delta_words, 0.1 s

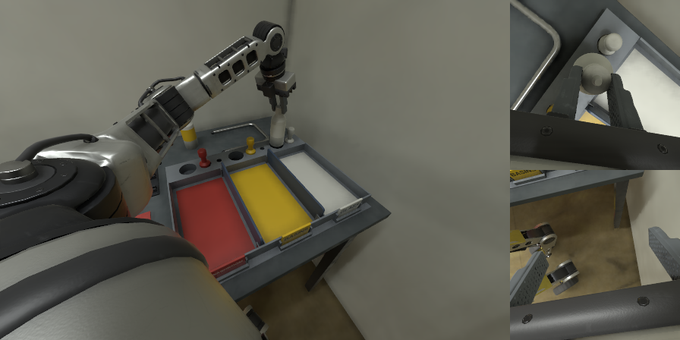R 354 186 53, -25 84 49, 89 0 45, 110. L 83 236 577, 24 93 29, 77 0 -64, 28. Base. Head 42 42. Camera 1240, 0 67 74, 100 0 0

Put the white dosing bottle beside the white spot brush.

L right 1 down 3 close 10 B500500500
